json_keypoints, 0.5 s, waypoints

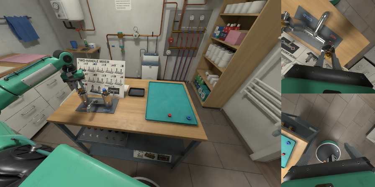R 420 -421 1042, 0 0 -100, -57 -82 0, 110. L 468 596 979, 0 0 -100, -66 75 0, 25. Base. Camera 133 30 1368, 71 26 -65, 35 -94 0
{"right": {"points": [420.1, -421.0, 1162.3, 457.4, -367.4, 1042.4, 383.3, -474.2, 1042.1]}, "left": {"points": [468.6, 596.2, 1099.4, 453.7, 612.5, 979.3, 483.1, 578.8, 979.5]}, "base": [0.0, 0.0, 0.000]}

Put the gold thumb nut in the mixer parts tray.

{"right": {"points": [420.0, -421.1, 1162.2, 457.3, -367.4, 1042.4, 383.2, -474.2, 1042.0]}, "left": {"points": [468.2, 596.6, 1101.8, 448.9, 594.9, 981.8, 487.6, 598.4, 981.8]}, "base": [-0.1, 0.0, 0.000]}
